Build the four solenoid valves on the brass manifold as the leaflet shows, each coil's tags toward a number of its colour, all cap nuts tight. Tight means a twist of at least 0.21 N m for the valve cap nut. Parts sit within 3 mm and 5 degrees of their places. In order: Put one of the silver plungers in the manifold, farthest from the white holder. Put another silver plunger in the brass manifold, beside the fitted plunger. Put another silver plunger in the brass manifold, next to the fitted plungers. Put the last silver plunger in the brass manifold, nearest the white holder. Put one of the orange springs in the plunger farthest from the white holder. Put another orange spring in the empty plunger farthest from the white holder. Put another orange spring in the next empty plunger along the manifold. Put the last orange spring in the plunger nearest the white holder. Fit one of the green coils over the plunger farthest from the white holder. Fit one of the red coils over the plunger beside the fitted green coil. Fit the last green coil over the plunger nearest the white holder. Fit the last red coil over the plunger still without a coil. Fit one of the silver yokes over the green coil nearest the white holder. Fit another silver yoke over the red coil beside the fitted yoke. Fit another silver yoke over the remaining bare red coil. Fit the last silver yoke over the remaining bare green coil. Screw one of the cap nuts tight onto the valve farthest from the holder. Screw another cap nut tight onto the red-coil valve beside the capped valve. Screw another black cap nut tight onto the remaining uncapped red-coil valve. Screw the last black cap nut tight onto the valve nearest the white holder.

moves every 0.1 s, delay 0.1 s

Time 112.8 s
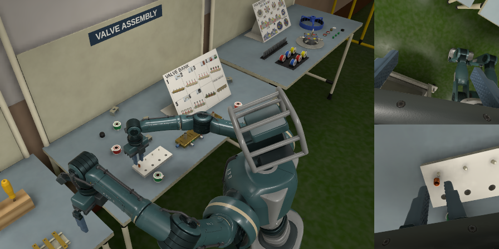C541 R441792519500600500567500574024e516739527 L432715395499600500548501588110e494680357

R500517500
R500515500
R500508500500500500495
R500504500
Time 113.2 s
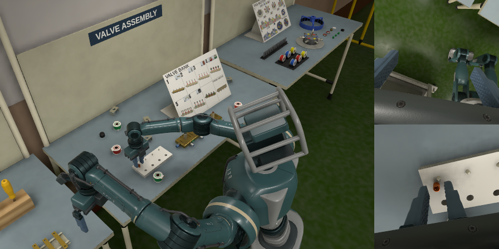C541 R441797519500600500567500574024e516742527 L432715395499600500548501588110e494680357

R500503500
hold
hold
R500500500500500500488
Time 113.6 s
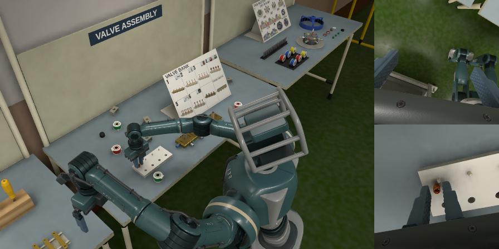C541 R441799519500600500567500574019e516742527 L432715395499600500548501588110e494680357

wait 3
R500500500500500500497
hold
hold
R500492500
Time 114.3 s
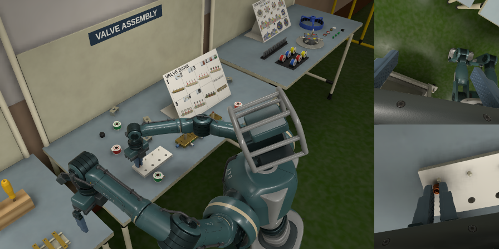C541 R441799519500600500567500574010e516742527 L432715395499600500548501588110e494680357

R503484502
R516479514
R530479527e526492548
R541484538e537494556
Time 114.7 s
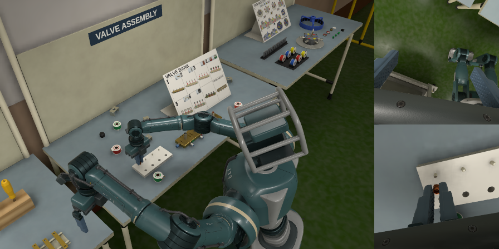C541 R446792523500600501567500574010e522739538 L432715394499600500548500588110e494680357

R548489541e543497554
R550491543e548499549
R550491544e547499541
R550491544e548497535
